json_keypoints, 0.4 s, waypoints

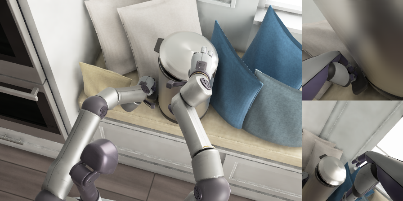R 525 -199 1225, 35 1 -94, 94 2 35, 106, tips 16 -12 136, 28 115 137, 5 116 138, -18 116 134. L 735 17 709, 33 -12 -94, -94 8 -34, 0, tips 16 -50 135, 23 -57 138, 6 -55 137, -12 -56 134. Camera -377 -267 2486, 51 13 -85, 24 -97 -1
{"right": {"points": [482.3, -200.3, 1337.4, 465.9, -200.8, 1203.0, 583.4, -198.0, 1247.3], "thumb": [16.4, -12.1, 135.7], "index": [28.4, 114.8, 137.3], "middle": [5.5, 115.7, 137.8], "ring": [-17.6, 115.8, 133.9]}, "left": {"points": [695.0, 32.0, 821.8, 725.2, 18.1, 706.1, 743.9, 16.4, 712.9], "thumb": [16.0, -50.5, 134.9], "index": [22.9, -57.3, 138.4], "middle": [5.5, -54.6, 137.2], "ring": [-12.2, -56.4, 133.7]}}

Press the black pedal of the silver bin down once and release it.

{"right": {"points": [483.3, -200.4, 1337.0, 466.7, -200.9, 1202.6, 584.3, -198.1, 1246.8], "thumb": [16.4, -12.0, 135.8], "index": [28.4, 114.7, 137.3], "middle": [5.5, 115.7, 137.9]}, "left": {"points": [694.9, 32.0, 788.6, 723.8, 18.4, 672.5, 743.0, 16.6, 679.2], "thumb": [20.8, -76.5, 121.6], "index": [20.8, -37.1, 129.0], "middle": [5.5, -46.2, 132.8], "ring": [-12.7, -56.3, 133.8]}}
